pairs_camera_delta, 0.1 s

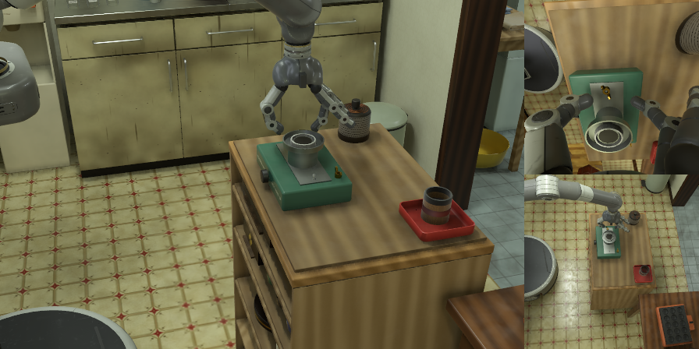R 82 -114 1537, 2 87 49, 99 -9 13, 64, tips 0 -43 170, 30 124 157, 0 44 174, -30 122 159. Camera 803, 0 -86 -51

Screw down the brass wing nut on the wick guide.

position x=+11 y=-5 z=-5 rotation rx=-1.2 ry=+7.1 rz=+3.8 grip=+11 thumb thumb_x=+0 thumb_y=-7 thumb_z=+6 index index_x=+0 index_y=+0 index_z=+0 middle middle_x=+0 middle_y=+4 middle_z=+4 ring ring_x=+0 ring_y=+4 ring_z=-4
